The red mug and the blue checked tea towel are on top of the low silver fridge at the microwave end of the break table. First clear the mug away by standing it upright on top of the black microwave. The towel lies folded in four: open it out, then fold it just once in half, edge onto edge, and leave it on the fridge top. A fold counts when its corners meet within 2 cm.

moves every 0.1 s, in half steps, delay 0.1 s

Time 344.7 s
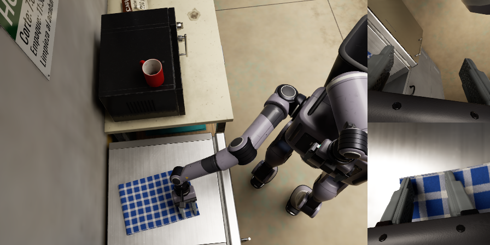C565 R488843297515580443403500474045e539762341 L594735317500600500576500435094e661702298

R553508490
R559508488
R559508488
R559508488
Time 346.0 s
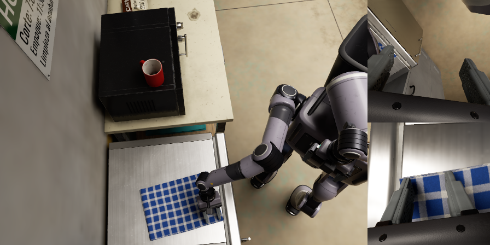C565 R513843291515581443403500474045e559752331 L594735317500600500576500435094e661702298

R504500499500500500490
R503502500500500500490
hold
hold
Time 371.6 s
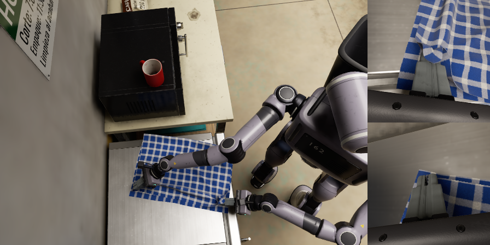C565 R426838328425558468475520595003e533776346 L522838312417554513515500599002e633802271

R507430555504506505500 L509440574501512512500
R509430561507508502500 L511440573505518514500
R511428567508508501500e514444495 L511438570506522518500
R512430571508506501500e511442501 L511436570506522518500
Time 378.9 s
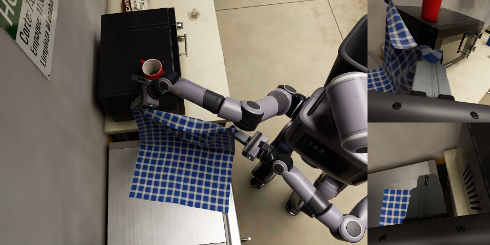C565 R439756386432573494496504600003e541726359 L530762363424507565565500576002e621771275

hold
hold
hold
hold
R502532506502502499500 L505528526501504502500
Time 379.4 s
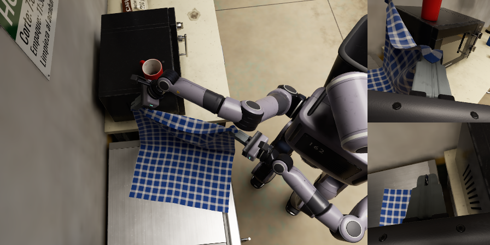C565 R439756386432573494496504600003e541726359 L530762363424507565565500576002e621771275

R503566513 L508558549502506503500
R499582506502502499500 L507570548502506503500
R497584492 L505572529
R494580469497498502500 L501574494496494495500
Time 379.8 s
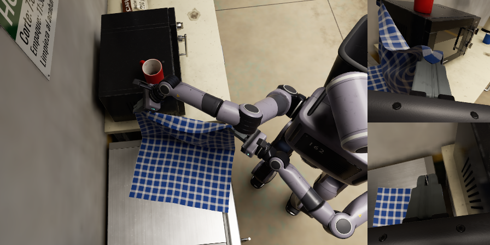C565 R439768388433574496497503600003e540729356 L531772371426505567567500574002e619784280

R489576450494494505500 L496574465493482488500
R488572439494492505500 L493572445491478485500e523538487
R486572433495492506500 L491570433489480483500
R483570429493494508500 L489570430489480483500
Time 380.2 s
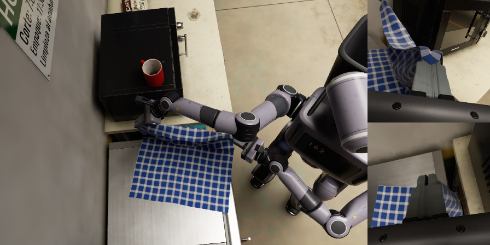C565 R437785378431572491493506600003e539735352 L531788365420513559559499581002e623796280

R483570429492494506500 L490568432491480485500
R485568431492492506500e491534489 L490568432489478486500
R486568433494492505500e490538490 L490568432491478485500
R487566434494494505500e491540489 L491564436493480485500
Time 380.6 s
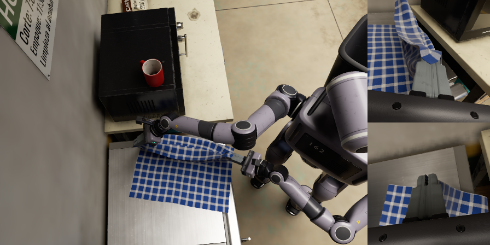C565 R433800362428568484488510599003e538743348 L528804350415527544546499589002e628801276

R487566437494494505500 L491564436493482485500
R488566439494492505500 L491564436493484485500
R486568440492492503500 L492564438495482484500e511506491
R486566440492494503500 L492564438495480484500e506504495
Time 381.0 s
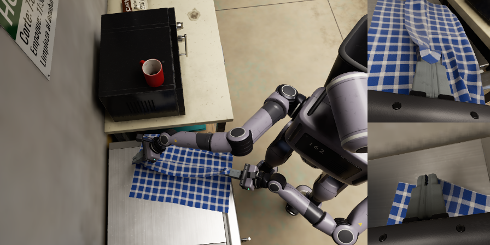C565 R430815348427564477482514597003e536754346 L526818335413539531533500594002e631804274

R488566441491494505500 L491560436493480485500
R491564446494494505500 L491556439496484488500
R492558453495494504500 L492550443498488491500
R491556456 L493548445498490491500
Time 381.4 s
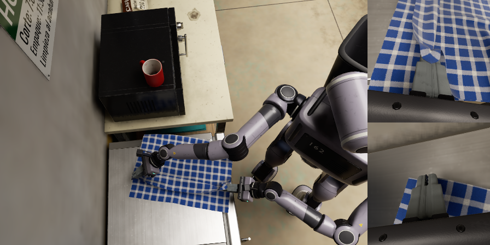C565 R427830336426561471478519596003e533767346 L524831322415550517520500598002e633805273

R492554461496496501500 L494544446498490491500
R496534475 L496526465
R500510493
L500500500
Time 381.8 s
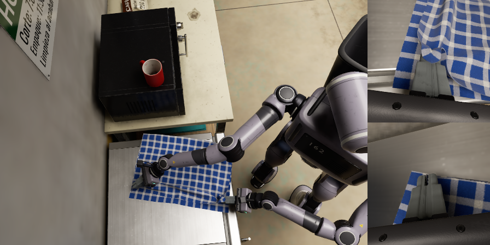C565 R425840328426559467475521594003e531777348 L523840311417554512514500599002e634806273

hold
hold
hold
R498498501
hold
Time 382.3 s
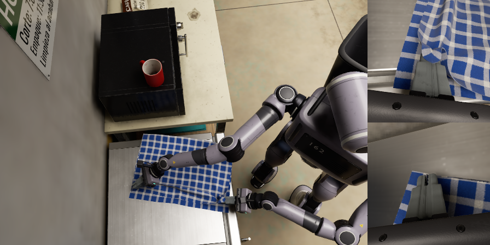C565 R425840328426559467475521594003e531777348 L523840311417554512514500599002e634806273

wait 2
R500500500500500500540 L500500500500500500540
R500500500500500500540
R500500500500500500540
R500500500500500500540
R500500500500500500527
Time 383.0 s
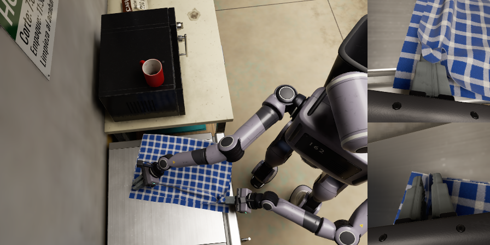C565 R425840328426559467475521594030e531777348 L523840311417554512514500599002e634806273

hold
hold
hold
hold
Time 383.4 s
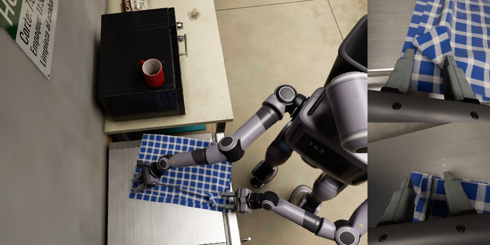C565 R425840328426559467475521594043e531777348 L523840311417554512514500599042e634806273

hold
R505490504 L513498497
R513470507e512470483 L534492494
R520454507e520454477 L548488491
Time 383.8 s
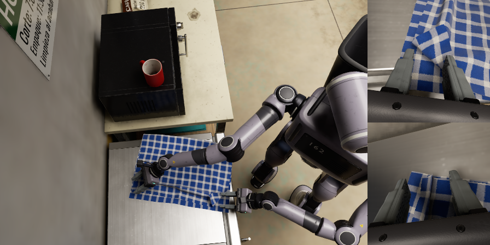C565 R425839328426559467475521594057e531776348 L524840311417554512514500599042e635806272

R523450507e521454479 L551484491
R520442510500500500519e524450482 L551472491500500500525e536492465
R519428511e525438486 L553454490
R519412508501500502537e524432489 L554434488500500500540
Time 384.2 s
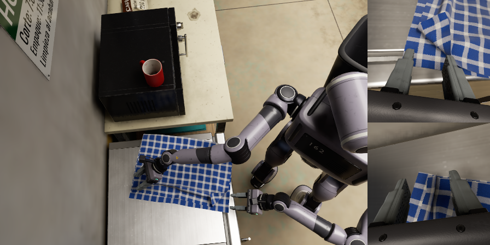C565 R430829330426559467475521594057e536766343 L535836309417554511514500599042e643807265

R520414510 L554428491502500499540
R513434507 L539442492502500499528
R505470504 L518472497
hold
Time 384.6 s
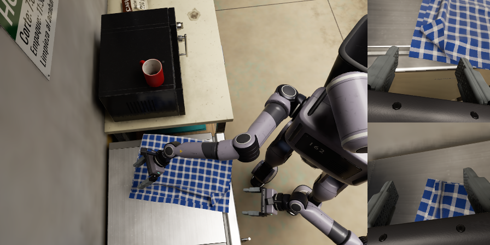C565 R434811332426558467474521594094e541753341 L546822307417554512514500599082e650801257

hold
hold
hold
R500500500
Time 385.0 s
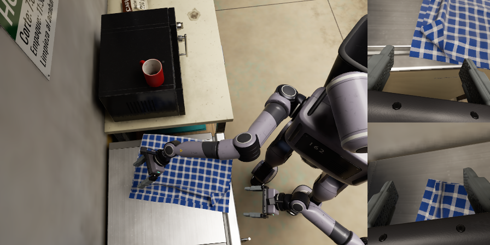C565 R434810332426559467474521594094e542752341 L546821307417554512514500599094e650801257

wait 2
R491520492504486502478
R482542483509474505460
R478552484510470507460
R478548482509468508460
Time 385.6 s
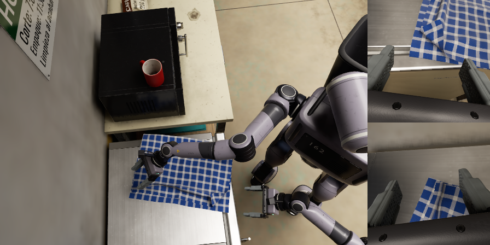C565 R432816330429559461462516591067e538757342 L546821307417555512514500599094e650801257

R479548483510468507473
R479550483510470507460
R481550482510470507460
R483550485509470508461
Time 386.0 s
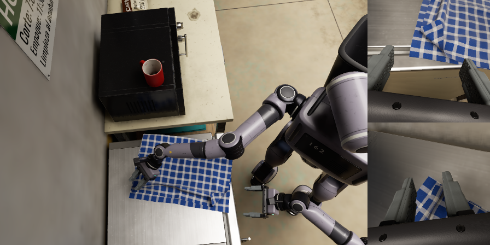C565 R427827326437559449441506581024e530769348 L546821307417554512514500599094e650801257

R489548489506478505500
R494546492504490502500
R497544492501496502500
R499542496
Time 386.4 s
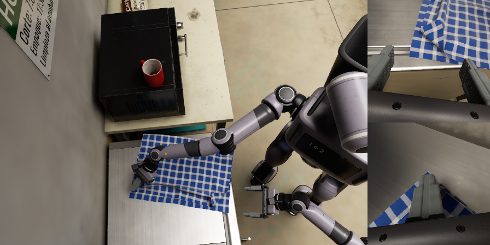C565 R424837323442559444431500572000e524780357 L546821307417554512514500599094e650801257

R499534498
R499524496
R499512498
hold
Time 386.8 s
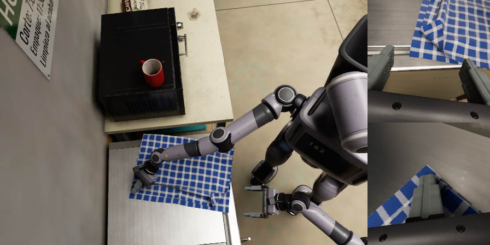C565 R424843323442558444430500572000e523786361 L546821307417554512514500599094e650801257

hold
R500506500
R500502500
R498500491
R497500482
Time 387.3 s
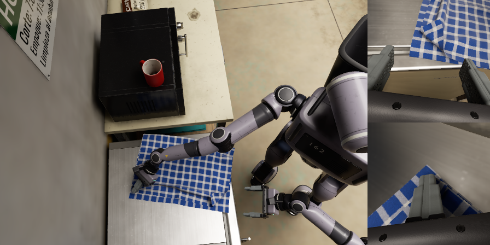C565 R424843323442558444431500572000e523786361 L546821307417554512514500599094e650801257

R495502481
R495502481
R493502481
R495502481
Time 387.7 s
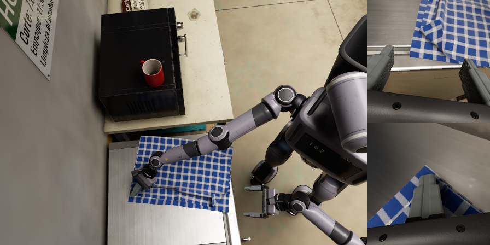C565 R423843318442559444430500572000e522788364 L546821307417554512514500599094e650801257

R500502490
hold
R502502499
hold
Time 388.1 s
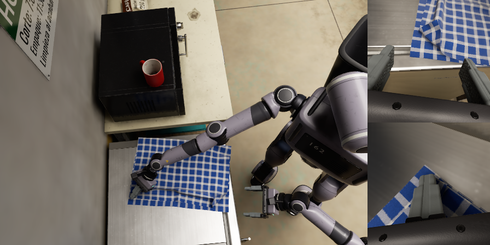C565 R422842316441559444431500572000e520791370 L546821307417554512514500599094e650801257

hold
hold
hold
hold
hold
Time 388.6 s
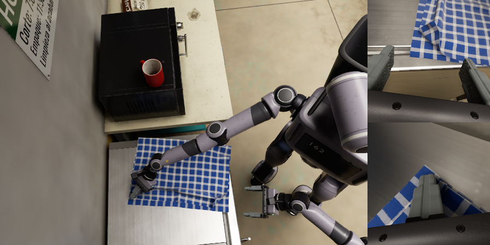C565 R422842316442558444431500572000e520791370 L546821307417554512514500599094e650801257

hold
hold
hold
hold
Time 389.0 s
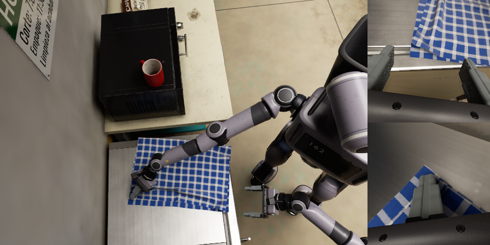C565 R422842316442558444431500572000e520791370 L546821307417554512514500599094e650801257

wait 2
R500500500
R499498498500502500500
R498498491498508501500
R497498487496516505500
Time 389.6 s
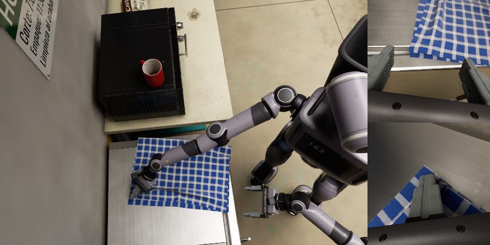C565 R422842316441558444432500573000e520790369 L546821307417554512514500599094e650801257

R496498485496520505500
R496500485496522505500
R496500485496522505500
R496500485496520505500
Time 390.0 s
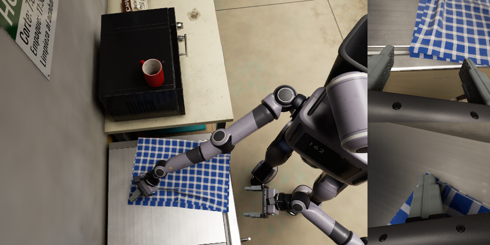C565 R421842313431554452443500582000e524789361 L546821307417554512514500599094e650801257

R497500487496518505500
R497502490496518505500
R500500490498514504500
hold
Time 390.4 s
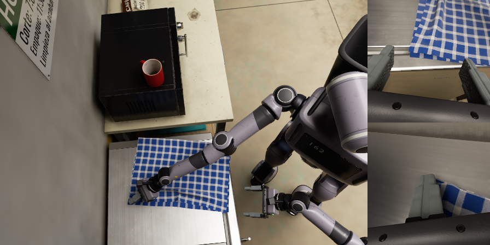C565 R421842310423550461455500589000e526792359 L546821307417554512514500599094e650801257

hold
R498502501
hold
hold
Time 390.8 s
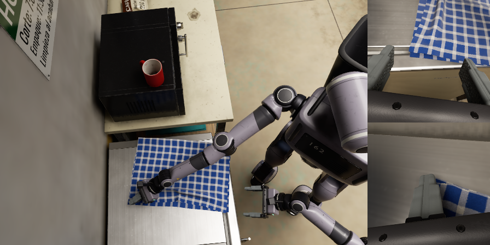C565 R421842310422550462456500590000e526792359 L546821307417554512514500599094e650801257

R500484500
R504468502500500500527
R514452505
R523442510500500500540
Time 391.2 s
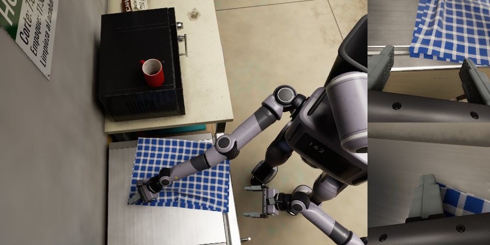C565 R422838310422550462456500590000e528789354 L546821307417554512514500599094e650801257

R531434514500498500540
R535428519501500502540
R536426520501500502540e547438456
R536428517500500500526e543440467
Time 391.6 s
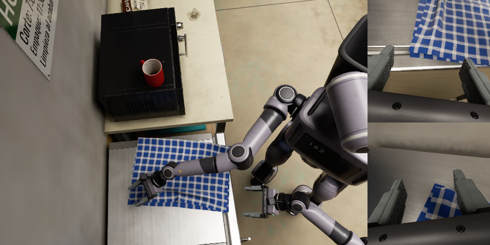C565 R429823314422550462456500590079e539777340 L546821307417554512514500599094e650801257

R525450513
R509480505
hold
hold
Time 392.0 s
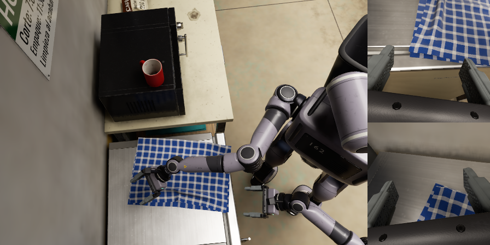C565 R433814316422550462456500590094e546768335 L546821307417554512514500599094e650801257

hold
hold
hold
hold
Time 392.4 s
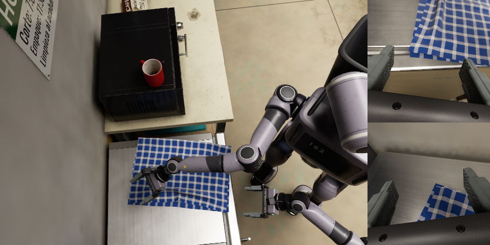C565 R433815316422550462456500590094e546768335 L546821307417554512514500599094e650801257

hold
hold
hold
hold
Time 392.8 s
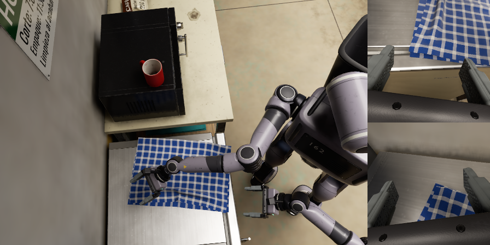C565 R433815316422550462456500590094e546768335 L546821307417554512514500599094e650801257

done
